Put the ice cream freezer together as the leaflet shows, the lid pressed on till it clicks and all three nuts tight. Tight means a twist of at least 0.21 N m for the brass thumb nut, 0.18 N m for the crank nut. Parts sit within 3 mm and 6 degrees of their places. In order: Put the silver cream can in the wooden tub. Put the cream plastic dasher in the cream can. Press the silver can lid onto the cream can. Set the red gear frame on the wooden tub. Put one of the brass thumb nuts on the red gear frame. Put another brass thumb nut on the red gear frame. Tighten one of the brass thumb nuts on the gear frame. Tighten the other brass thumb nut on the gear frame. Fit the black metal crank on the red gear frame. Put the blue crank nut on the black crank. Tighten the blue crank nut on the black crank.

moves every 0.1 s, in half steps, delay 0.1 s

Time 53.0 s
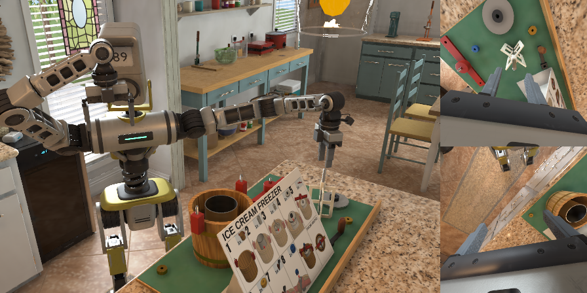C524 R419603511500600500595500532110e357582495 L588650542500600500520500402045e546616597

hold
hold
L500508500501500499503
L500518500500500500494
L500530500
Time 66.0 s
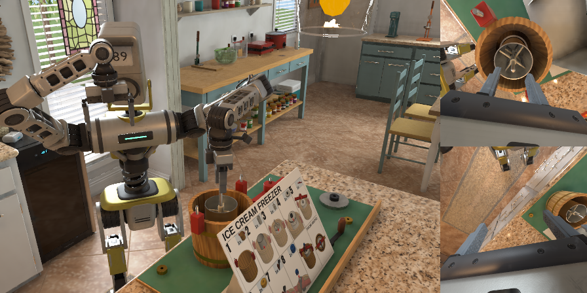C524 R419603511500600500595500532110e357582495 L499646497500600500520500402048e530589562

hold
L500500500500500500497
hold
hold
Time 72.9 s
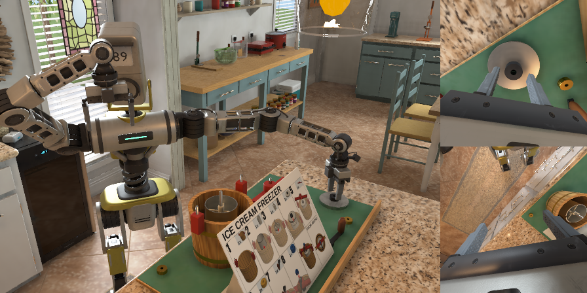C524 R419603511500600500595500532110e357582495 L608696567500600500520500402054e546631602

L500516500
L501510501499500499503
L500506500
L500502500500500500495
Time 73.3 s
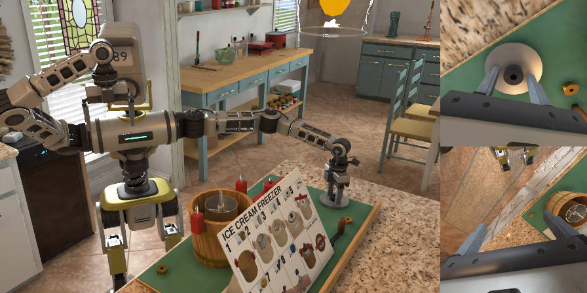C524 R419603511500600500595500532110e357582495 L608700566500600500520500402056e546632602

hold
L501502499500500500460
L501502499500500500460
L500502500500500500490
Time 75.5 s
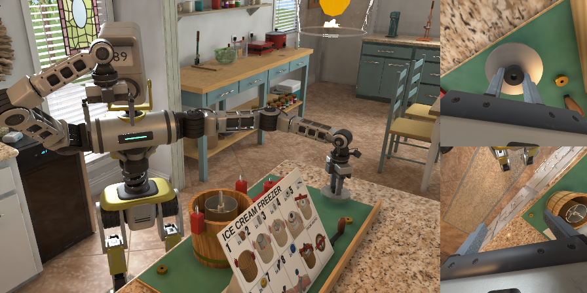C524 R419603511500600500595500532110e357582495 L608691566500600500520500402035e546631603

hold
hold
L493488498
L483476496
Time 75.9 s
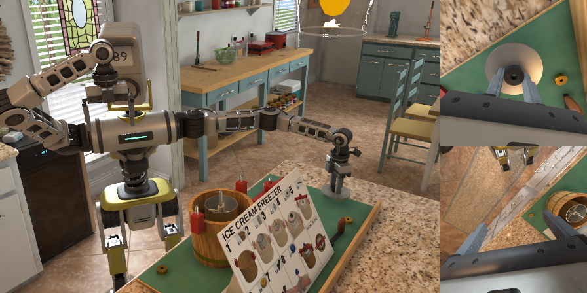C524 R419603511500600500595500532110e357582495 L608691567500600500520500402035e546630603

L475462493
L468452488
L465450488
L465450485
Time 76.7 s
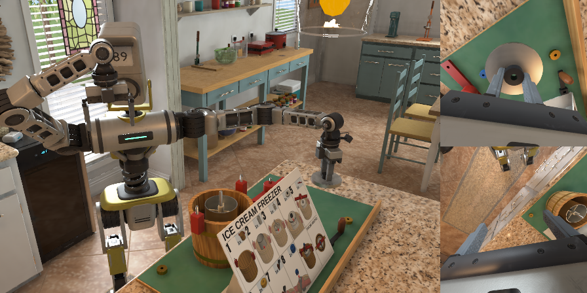C524 R419603511500600500595500532110e357582495 L595673562501600500520500402035e544629611

L452464481
L452464481e500504503
L453464480
L453466477
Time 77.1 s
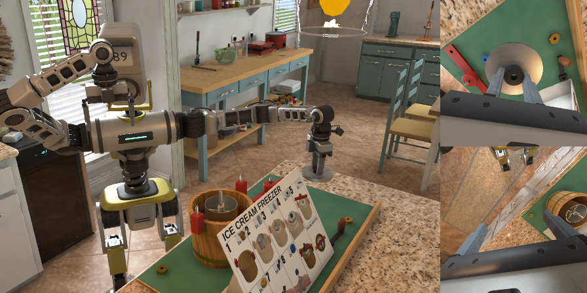C524 R419603511500600500595500532110e357583495 L585665558501600500520500402035e543629614

L453464477
L452464479
L456466480
L461470483
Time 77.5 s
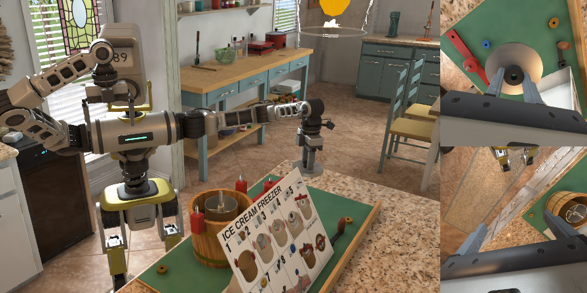C524 R419603511500600500595500532110e357583495 L575657553501600500520500402035e543629613

L467474487
L475480490e500488497
L483486493
L485488495e499496496
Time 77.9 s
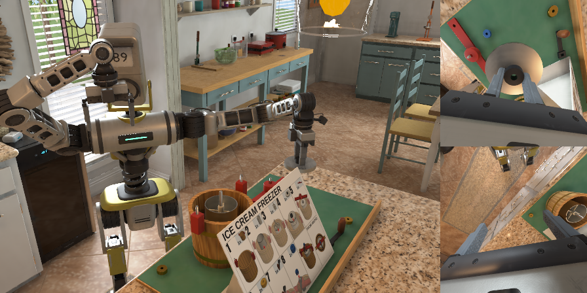C524 R419603511500600500595500532110e357582495 L567651550501600500520500402035e544628611

Re501502501 L483490493e500488500
L485488492
Re501500501 L481484490e499480499
Re501500501 L477480489e499478499
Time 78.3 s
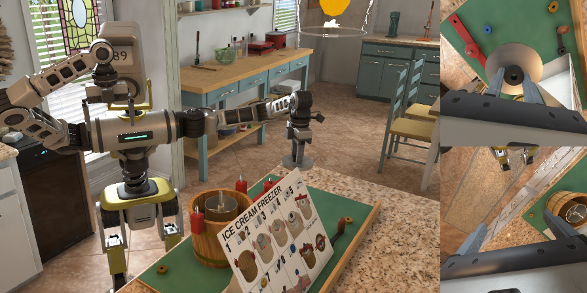C524 R419603511500600500595500532110e357582494 L565649549500600500520500402035e544626610

L472476487e497476497
L468474485e497468497
L467476484
L462474478e486428505
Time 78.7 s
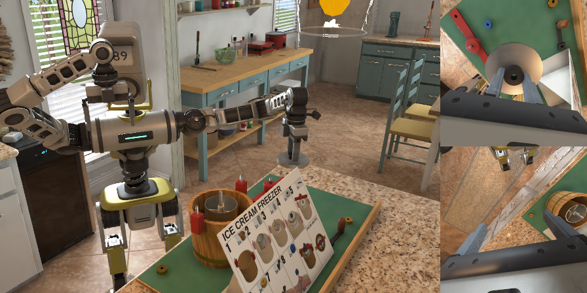C524 R419603511500600500595500532110e357582495 L560645547500600500520500402035e544621610

L456476472e477408504
L451482466e473410494
L451486463e474422486
L451490463
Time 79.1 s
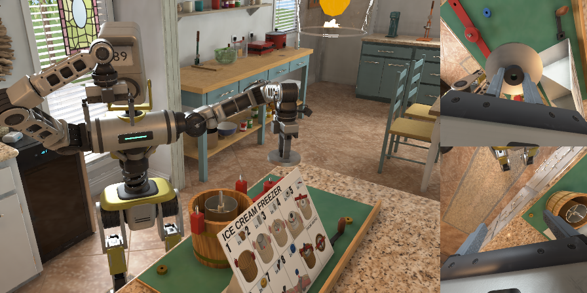C524 R419603511500600500595500532110e357582495 L551641541501600501520500402035e540604610

L450490462
L450492462
L451492463
L454494463
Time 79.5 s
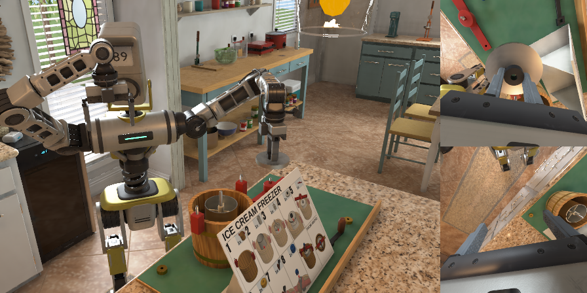C524 R419603511500600500595500532110e357582495 L540639532501600500520500402035e536593604

L456496462
L454500460
L454500460e491480463
L454500460
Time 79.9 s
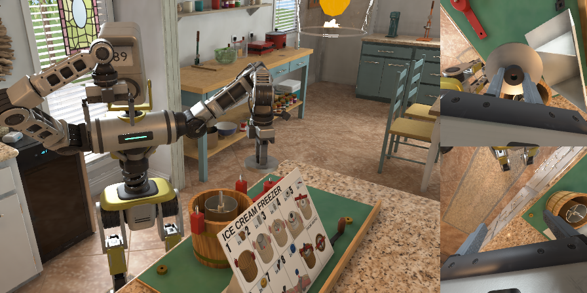C524 R419603511500600500595500532110e357582495 L529638524501600500520500402035e532585596

L454502460
L453498459
L453496459e484484458
L453498462e496498456
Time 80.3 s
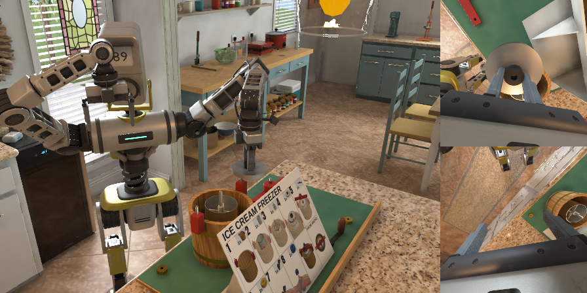C524 R419603511500600500595500532110e357582495 L519639515501600500520500402035e529580587

L453500462e501508453
L454500460e503510452
L454502460e502514451
L453506462e500516449
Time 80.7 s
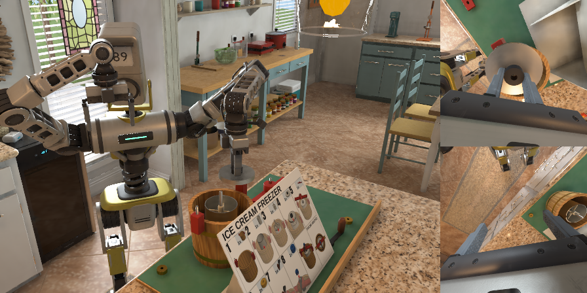C524 R419603511500600500595500532110e357582495 L509639507501600500520500402035e528580576

L455512465e500518449
L465518472e503520458
L476522479e505520469
L488520489
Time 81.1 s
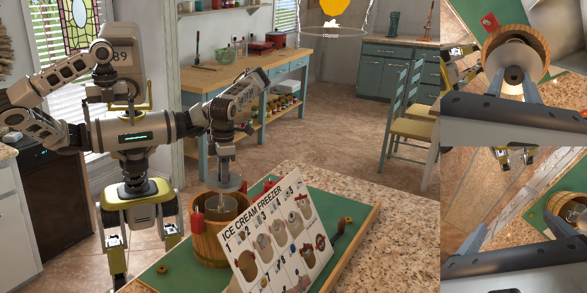C524 R419603511500600500595500532110e357582495 L500640500501600500520500402035e528584565

L496514498
hold
L500502500
L500500500
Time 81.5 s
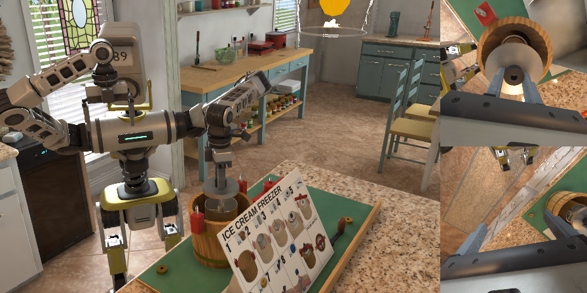C524 R419603511500600500595500532110e357582495 L498644498500600500520500402035e529586563

hold
L500500500
L501504499
L500508497
L500512497
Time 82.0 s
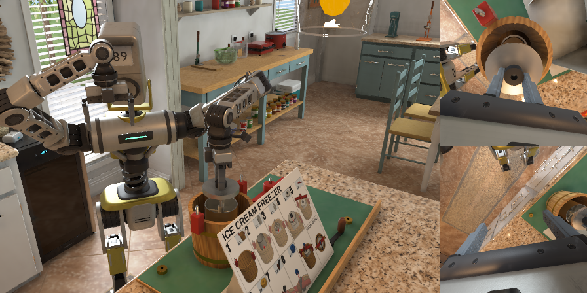C524 R419603511500600500595500532110e357582495 L498645497500600500520500402035e529586563

L500514500
L501514501
L500514500
L500514500
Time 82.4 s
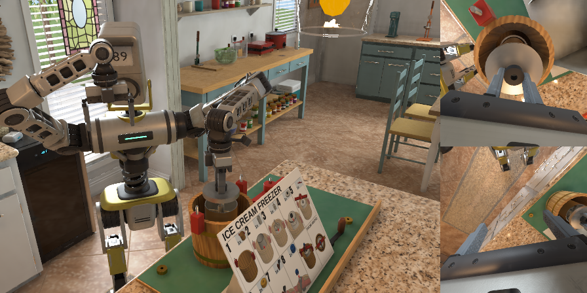C524 R419603511500600500595500532110e357582495 L498648497501600500520500402035e529587562

L500512500
L500512500
L500514500
L500514500
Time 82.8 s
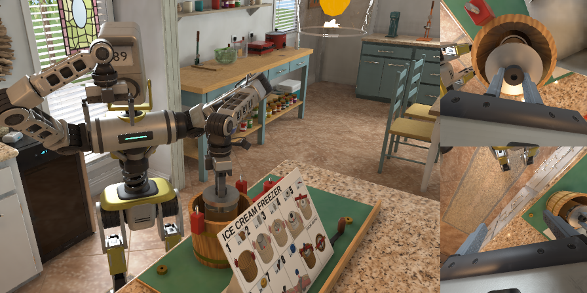C524 R419603511500600500595500532110e357582495 L498651497500600500520500402035e529587562

L500514500
L500514500
L500512500
L499508501
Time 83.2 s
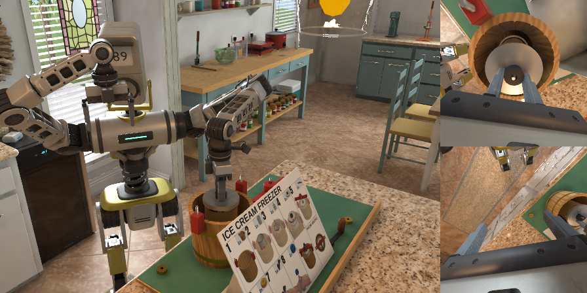C524 R419603511500600500595500532110e357582495 L498654497500600500520500402035e530588561

L499506501
hold
hold
L500502500e504508499
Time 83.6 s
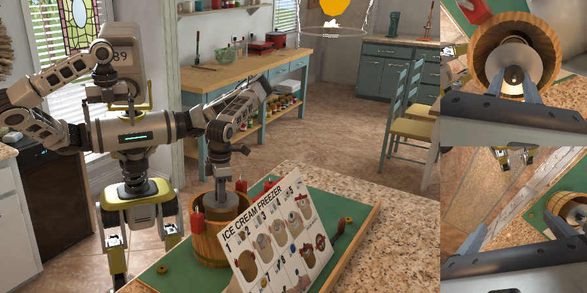C524 R419603511500600500595500532110e357582495 L498656497500600500520500402035e530589561

L500506500
L500508500
L500510500
L500510500
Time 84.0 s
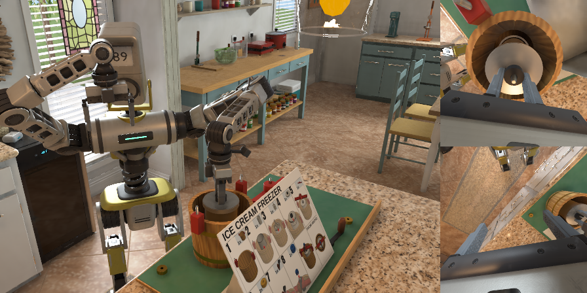C524 R419603511500600500595500532110e357582495 L498657497500600500520500402035e530590561

L499508501
L500508500
L500506500
L499506499
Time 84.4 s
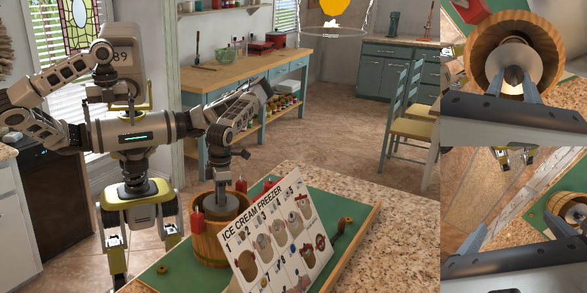C524 R419603511500600500595500532110e357582495 L498659497501600500520500402035e530590560

L499510499
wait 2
L500514500
L499516499
L500518500
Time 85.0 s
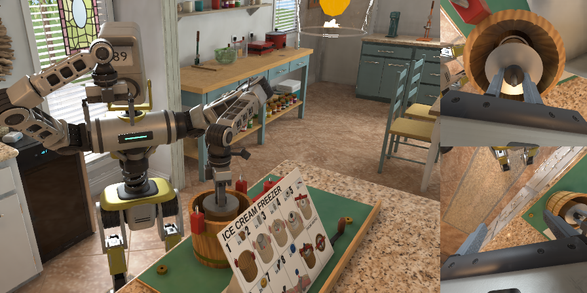C524 R419603512500600500595500532110e357582495 L498659497501600500520500402035e530590560

L499520499
L499522499
L499524499
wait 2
L499526499
L499530499
L499532499
L500534500
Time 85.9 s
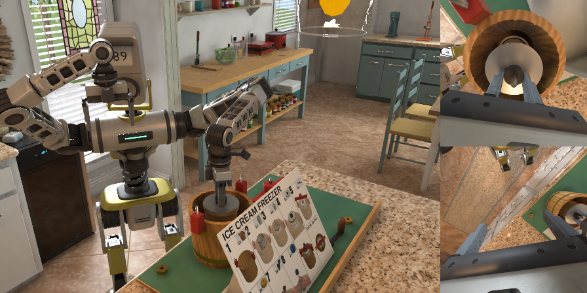C524 R418603512500600500595500532110e357582495 L498659497501600500520500402035e530590560

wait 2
L500526500
L500516500
L500508500
L500502500
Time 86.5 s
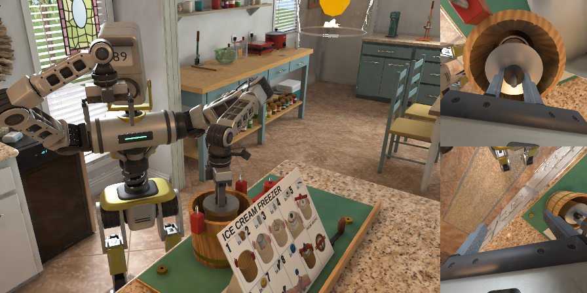C524 R419603512500600500595500532110e357582495 L498659497500600500520500402035e530590560

L500496500
L500492500
L500490500
L500488500
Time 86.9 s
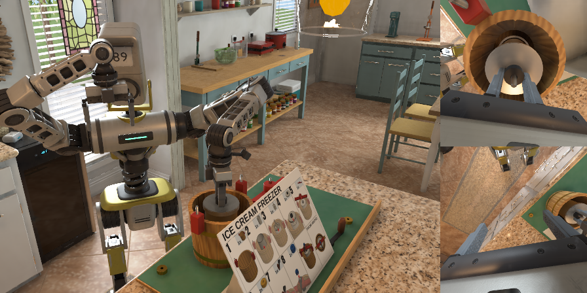C524 R419603511500600500595500532110e357582495 L498659497500600500520500402035e530590561

hold
hold
hold
L499498499
L499502499
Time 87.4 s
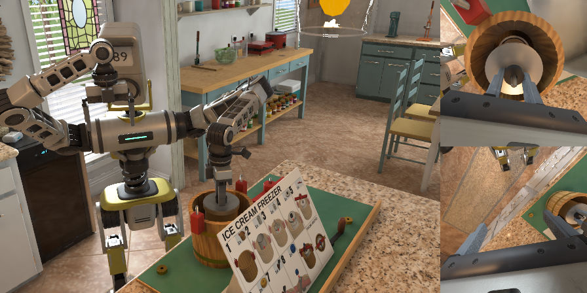C524 R419603511500600500595500532110e357582495 L498658497500600500520500402035e530590561

L497504500
L497504500500500500520
L500502500
hold
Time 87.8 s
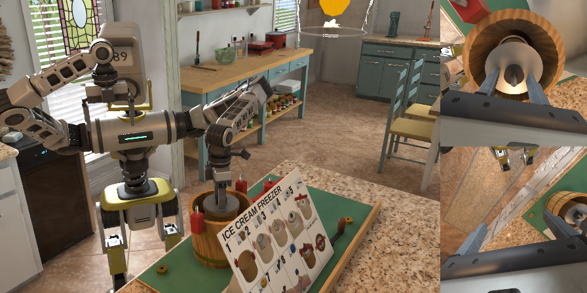C524 R419603511500600500595500532110e357582495 L498659497500600500520500402052e530590560

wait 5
L500504500
hold
hold
L501486501500500500505e504502504
L503468503
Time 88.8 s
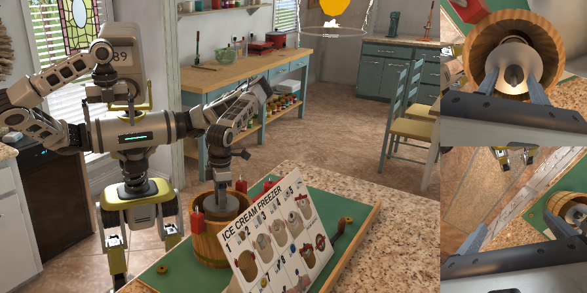C524 R419603511500600500595500532110e357582495 L498659497500600500520500402055e530590560

L504448507
L508440515500500500505
L515444529500506500500
L523458544500512500505
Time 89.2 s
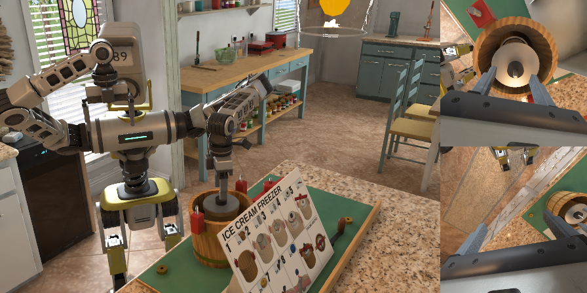C524 R419603511500600500595500532110e357582495 L499649499500600500520500402065e530587564

L531472556500516500500e529516557
L537486563500518500500
L540498569500520500500
L540506572501520499503
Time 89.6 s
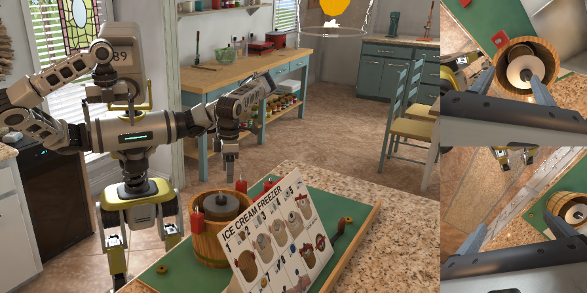C524 R419603511500600500595500532110e357582495 L505643510500600499509499400070e536590576

L541510571501522499500
L543514569500522500500
L543514569500522500500
L543516569501522499503
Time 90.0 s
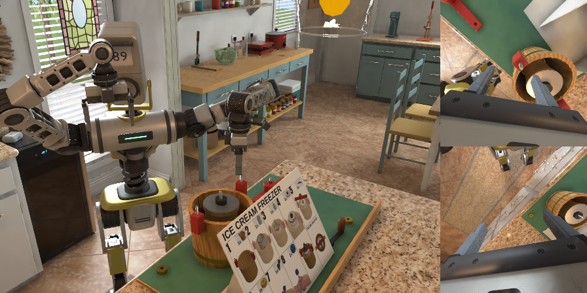C524 R419603511500600500595500532110e357582495 L514644526500600499493499400073e542601592

L541518571503522500500
L537522566503520500500
L526518544501512499500
L514510522501506499500
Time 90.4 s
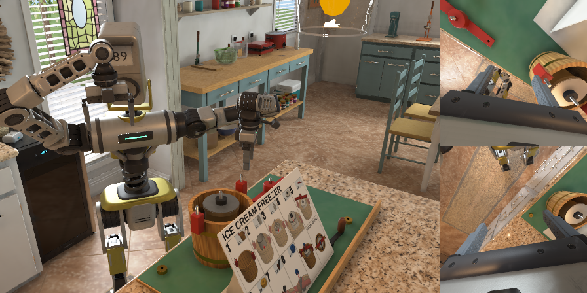C524 R419603511500600500595500532110e357582495 L523648541499600499476499403076e545620605

L508504512501504499500
L505506509
L504508510500504500500
L506508510
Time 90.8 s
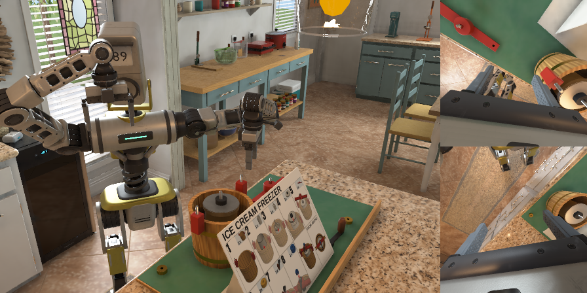C524 R419603511500600500595500532110e357582495 L525650544500600500473500404076e545626607

Re501500501 L508506512500502500500e496510511
L508504512501502499500
L508506515501504499500
Re499500501 L509506516500504500500e493504522
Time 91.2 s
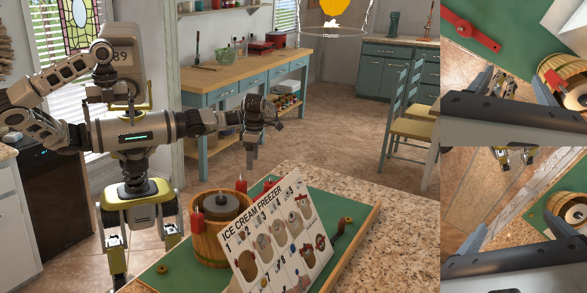C524 R419603511500600500595500532110e357582495 L526651546500600500471500404076e545629609

L509506516500504500500
L518516532500508500500
L528528550500514500500e475526565
L536536562500518500500
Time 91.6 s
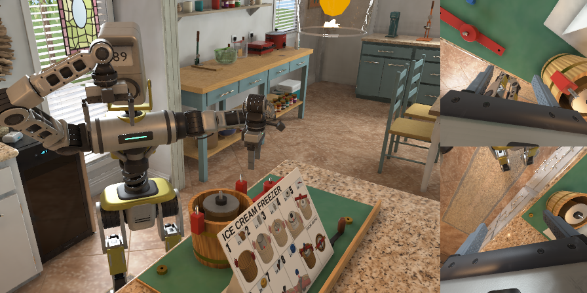C524 R419603511500600500595500532110e357582495 L528653550500600500468500405076e542631615

L539538565500518500500
L537536563500518500500
L534536563501518499500
L533536562501518499500
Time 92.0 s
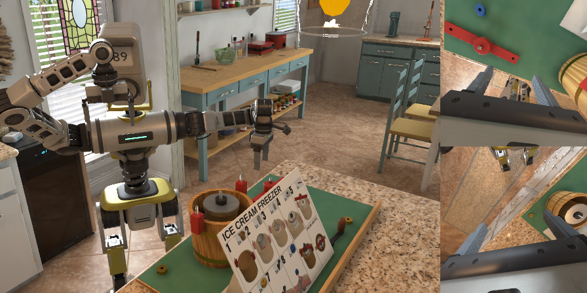C524 R419603511500600500595500532110e357582495 L537662565500600499455499411076e534638630

L535538560500518500500
L535542557500518500500e452536540
L531548553501516499500
L523548544501512499500e460532525
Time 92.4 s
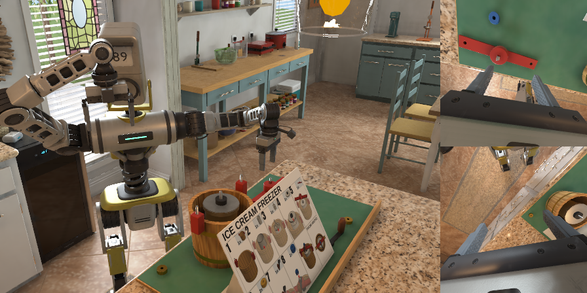C524 R419603511500600500595500532110e357582495 L544670578500600500443499418076e523646640

L518546535500508500500e467536514
L513538521
L506528510500502500500
L502514506
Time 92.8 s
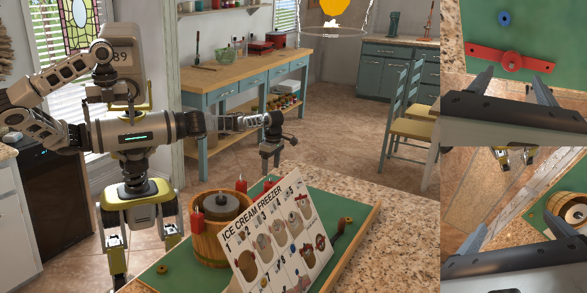C524 R419603511500600500595500532110e357582495 L548679586500600500438499422076e516652644

L500504503
hold
hold
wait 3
L500498497
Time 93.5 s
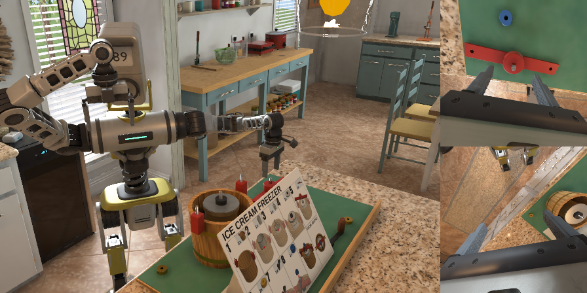C524 R419603511500600500595500532110e357582495 L549682587500600500437500422076e514653645

hold
hold
hold
L500508503
L500518503500500500503
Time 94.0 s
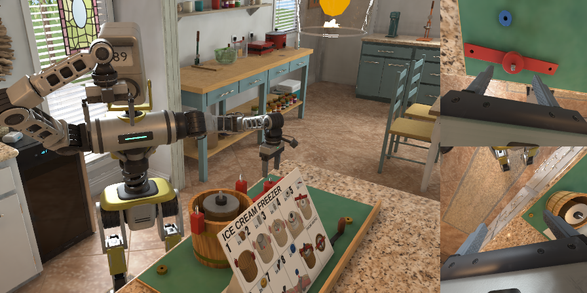C524 R419603511500600500595500532110e357582495 L549682586500600500437500422076e515653645

L500528500
L500534500500502500495
L501538501
L499540501500500500493e484520500
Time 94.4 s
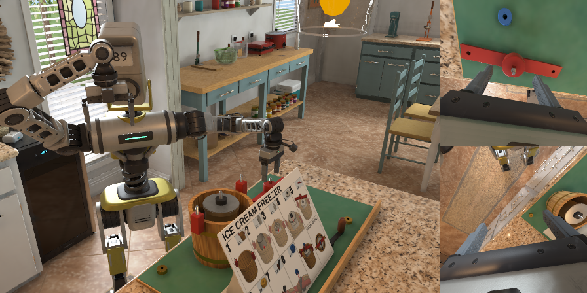C524 R419603511500600500595500532110e357582495 L549687587500600500437500422079e513654646

L499540501
L500540500
L500536500e490516501
L500528500
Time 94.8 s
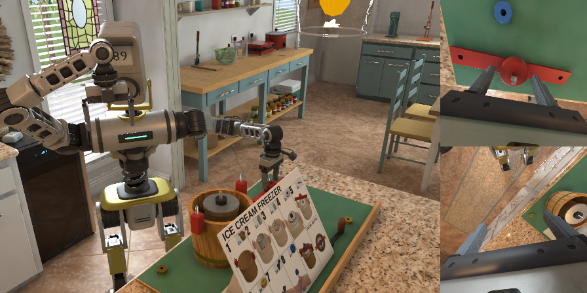C524 R419603511500600500595500532110e357582495 L548696587500600500437500422072e510657646

L501520499e493514498
L503514500500500500503
hold
L500502500500500500495
